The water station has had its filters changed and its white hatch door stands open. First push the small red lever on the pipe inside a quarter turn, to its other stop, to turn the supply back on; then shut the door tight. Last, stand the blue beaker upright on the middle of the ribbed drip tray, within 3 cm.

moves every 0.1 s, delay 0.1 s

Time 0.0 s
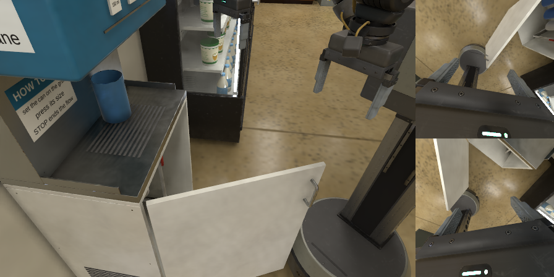C540 R512569455500600500442500582110e561491496 L565569369500600500442500582110e626492342

hold
R500501500 L500501500
R500504500e500505500 L500505500e500505500
R500510500e500510500 L500510500e500510500
R500515500e500516500 L500515500e501516500
R500520500e500520500 L500519499e501520500
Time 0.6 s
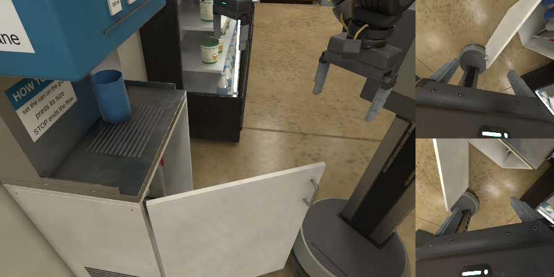C540 R512571455500600500442500582110e561494496 L565572369500600500442500582110e626495342

R500524500e500523500 L500524499e500523499
R501528499e498526501 L501528500e499525498
R501527499e498525501 L501528500e498525498
R500525500e499524501 L500525500e499524499
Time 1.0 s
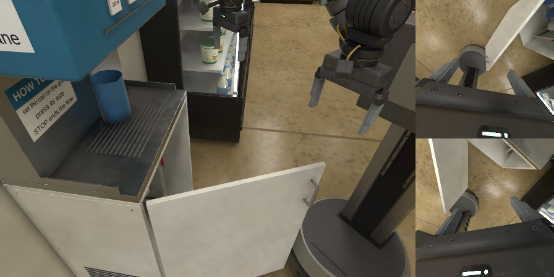C540 R512580455500600500442500582110e561501496 L565580369500600500442500582110e625502342

R500522500e500522500 L500522500e500523500
R501522500e500523500 L501522500e500523500
R501523500e500523500 L501523500e500523500
R500522500e500523500 L500522500e500523500
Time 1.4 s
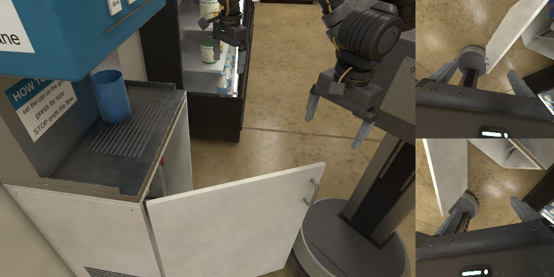C540 R512589455500600500442500582110e560510496 L565589369500600500442500582110e625512342

R500523500e500523500 L500523500e500523500
R500522500e500522500 L500522500e500522500
R501522500e500522500 L501522499e500522500
R500522500e500522500 L500522500e500522500
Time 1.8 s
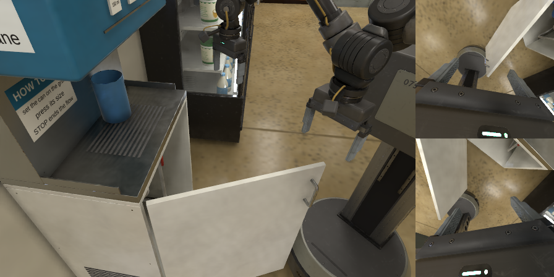C540 R512599455500600500442500582110e560519496 L565598369500600500442500582110e625521342

R500522500e500523500 L500522500e500523500
R500523500e500523500 L500523500e500523500
R500522500e501523500 L500522500e501523500
R501522500e501523500 L501522500e501523500
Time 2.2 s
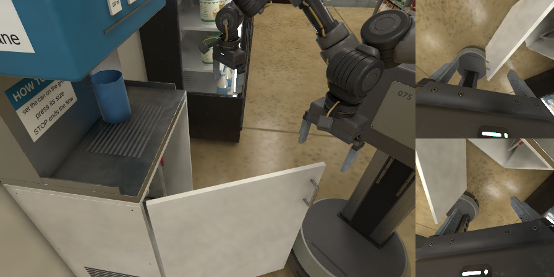C540 R512607455500600500442500582110e560528496 L565607369500600500442500582110e625529342

R501523500e500524500 L501524500e500523500
R501523499e500523500 L500524500e500523500
R500524499e499523500 L500524499e500523500
R500523500e500523500 L500522500e500523500
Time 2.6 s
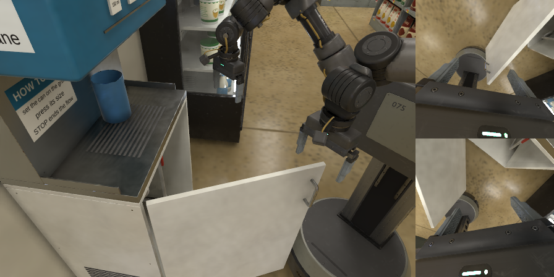C540 R512616455500600500442500582110e560537496 L565616369500600500442500582110e625538342

R500522500e500523500 L500522500e500523500
R500521500e501522500 L500522500e500523500
R500521500e501522499 L500522500e500522500
R500519500e501521499 L500519500e501521501
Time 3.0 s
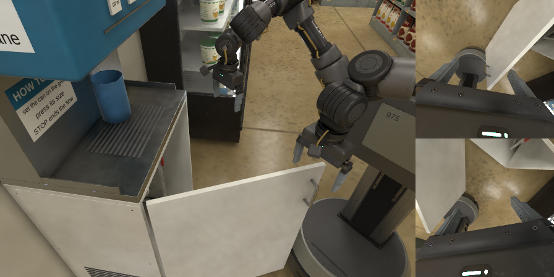C540 R512625455500600500442500582110e560546496 L565625369500600500442500582110e625548342

R500515500e502519498 L501515500e503519503
R500510500e502513498 L501510500e502513502
hold
hold
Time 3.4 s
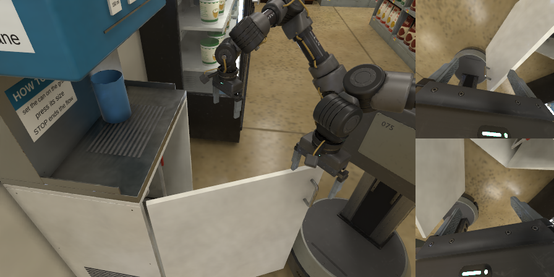C540 R512632455500600500442500582110e561554496 L565632369500600500442500582110e626555343

hold
hold
hold
hold
R496508507499501504495
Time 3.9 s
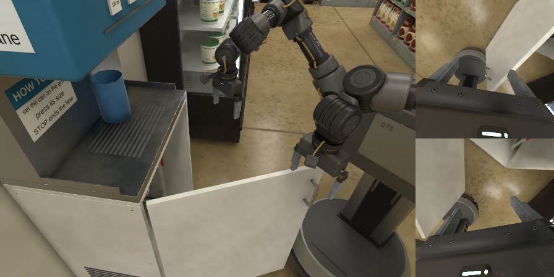C540 R512632455500600500442500582110e561554496 L565632369500600500442500582110e626555343

R491517516498502508485
R485526526497504512500
R481531532497504515490
R478533535496505518500
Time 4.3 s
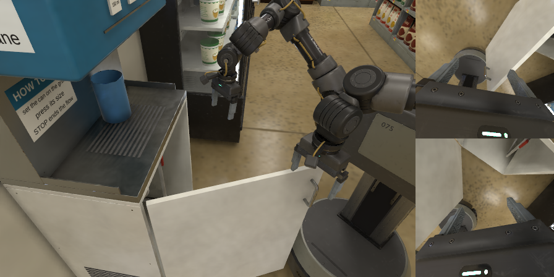C540 R507639462488599497445496584088e561559504 L565632369500600500442500582110e626555342

R478534537496505519490
R478535537496506519500
R477536536497506519490
R476537533497506519500
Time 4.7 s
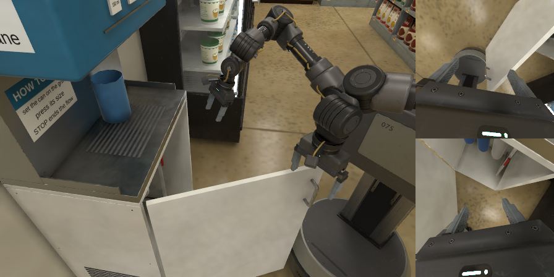C540 R499652477464593493453488588068e563575524 L565632369500600500442500582110e626555342

R475537529497507518489e509552531
R475538525497509518500e508539521
R474539522498510518490
R474540517498511517500
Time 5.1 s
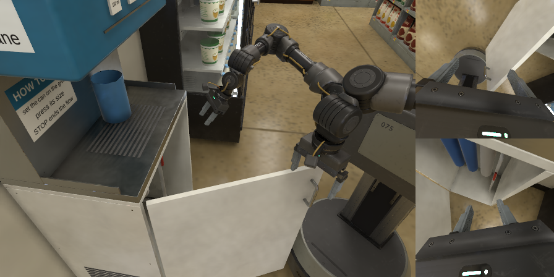C540 R489667487443582494466483593047e566596537 L565632369500600500442500582110e626555342

R473541513498512516490
R473542509498513516500
R473542505498514515490
R473542500498514514500
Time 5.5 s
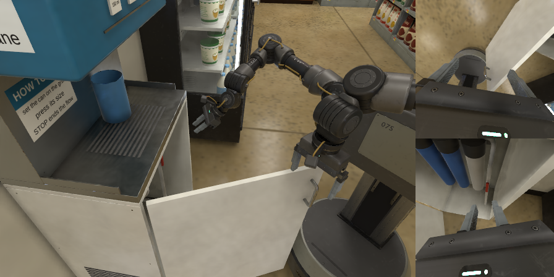C540 R478683491427568502485481597027e563607538 L565632369500600500442500582110e626555342

R472542496498515514490 L500500499
R472544495498515513500
R473543495498515513495
R475541495498515513500
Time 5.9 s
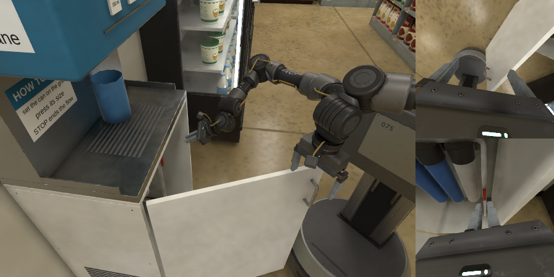C540 R467700490418555516508483598007e555628533 L565632369500600500442500582110e626555342

R478538495498514512495
R482531496499512510500
R486522498500508507500
R492511499500504504500
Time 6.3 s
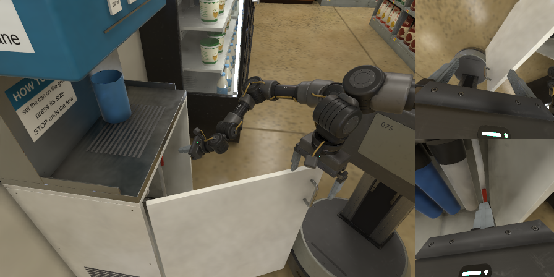C540 R459714488415543529527488596000e551650523 L565632369500600500442500582110e626555342

hold
hold
hold
R491505507500504500500
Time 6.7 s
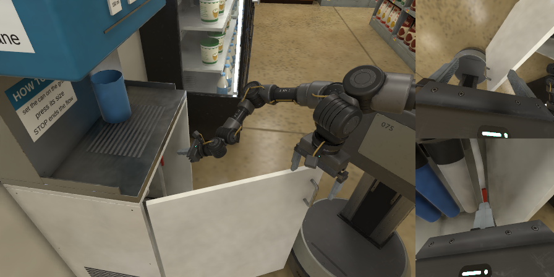C540 R458716487414542531529489595000e550655520 L565632369500600500442500582110e626555342

R481511514500509500500
R470519522500513500500
R465522527499515499500
R466522527499514499500e486523463
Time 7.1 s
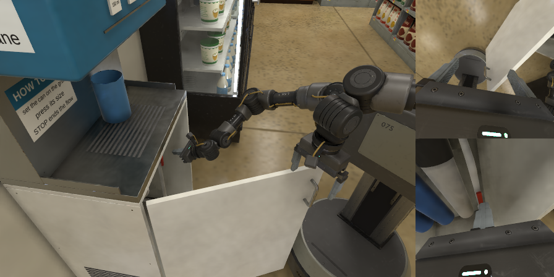C540 R449721493419542541540489591000e549660515 L565632369500600500442500582110e626555342

R470520524500510499500
R475515518500505500500
R480511512500502500500
R487506502
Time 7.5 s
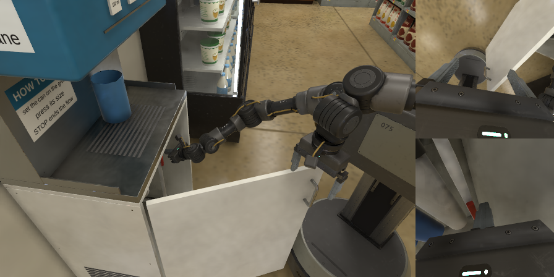C540 R437729503425543550551489585000e543669499 L565632369500600500442500582110e626555343

R494502492
R497499484500499500500
R496498481500497500500
R493499476500494500500
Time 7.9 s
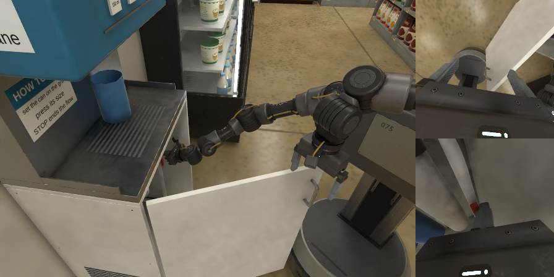C540 R435729499425543550551489585000e542670495 L565632369500600500442500582110e626555343

R492501474499491499500 L500500500
R490504473499490499500
R490508475499490500500
R491513476499490500500
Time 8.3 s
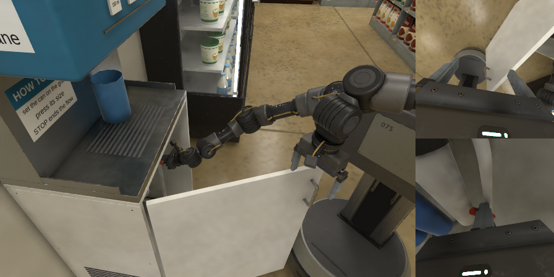C540 R432730491421544542541488590000e541670492 L565632369500600500442500582110e626555343

R493515479499491500500
R495516483499492499500
R497516486499493499500
R499514490500494499500
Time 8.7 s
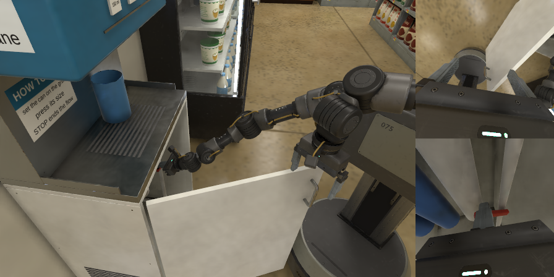C540 R430736484417544533531489594000e540673486 L565632369500600500442500582110e626555343

R500513492500496500500
R500513494
R500512495
R501509497499499499500
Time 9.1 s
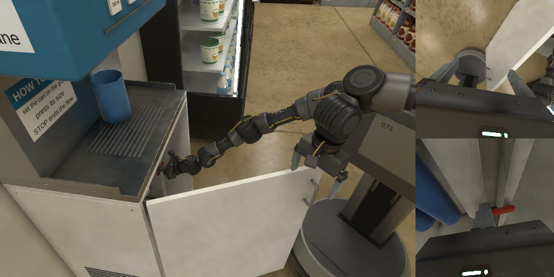C540 R429740481415543530528489595000e540676479 L565632369500600500442500582110e626555343

hold
hold
R507497495
R513488491500497498500e504488537
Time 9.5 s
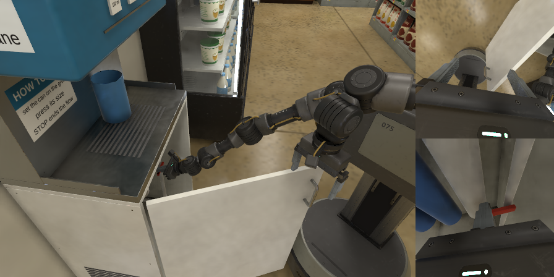C540 R429740481415543529528489596000e540676479 L565632369500600500442500582110e626555343

R520481480499491500500e507483549
R523478471499486502500e508482545
R527481461498481503500
R527483459498479503500 L500500499
